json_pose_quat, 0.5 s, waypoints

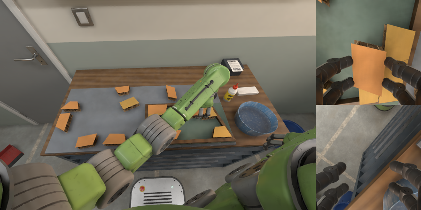R 229 -528 109, 0 0 -100, 75 66 0, 64, tips 18 -40 147, 18 40 147, -18 40 147, -18 -40 146. L 458 -237 100, 0 0 -100, 100 7 0, 44, tips 18 30 147, 18 -30 146, -18 -29 147, -18 29 146. Base. Head -3 56. Camera 103 -6 700, 56 -2 -83, -5 -100 0
{"right": {"position": [0.229, -0.528, 0.109], "rotation": [0.001, -0.412, -0.911, -0.002], "gripper": 0.064, "thumb": [0.018, -0.040, 0.147], "index": [0.018, 0.040, 0.147], "middle": [-0.018, 0.040, 0.147], "ring": [-0.018, -0.040, 0.146]}, "left": {"position": [0.458, -0.237, 0.100], "rotation": [0.001, -0.683, -0.730, 0.001], "gripper": 0.044, "thumb": [0.018, 0.030, 0.147], "index": [0.018, -0.030, 0.146], "middle": [-0.018, -0.029, 0.147], "ring": [-0.018, 0.029, 0.146]}, "base": [0.000, 0.000, 0.000], "head": [-0.046, 0.980]}

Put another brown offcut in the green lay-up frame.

{"right": {"position": [0.229, -0.529, 0.109], "index": [0.018, 0.039, 0.147], "middle": [-0.018, 0.039, 0.147]}, "left": {"position": [0.459, -0.238, 0.077], "rotation": [0.000, -0.683, -0.731, 0.000], "gripper": 0.029, "thumb": [0.018, 0.021, 0.145], "index": [0.018, -0.016, 0.143], "middle": [-0.018, -0.015, 0.143], "ring": [-0.018, 0.016, 0.144]}}
